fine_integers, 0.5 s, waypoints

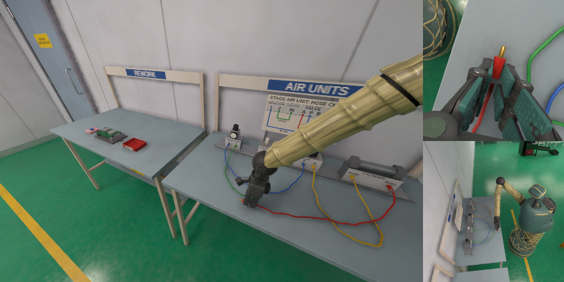R 549 -32 42, 3 8 -100, 100 -6 2, 14. Base. Camera 136 25 599, 81 24 -54, 28 -96 0
54851,-3170,4169,-22576,-21272,-1115,1368,0,0,0

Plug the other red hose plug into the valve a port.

60097,-8280,9239,-26839,-16692,-4124,28,0,0,1
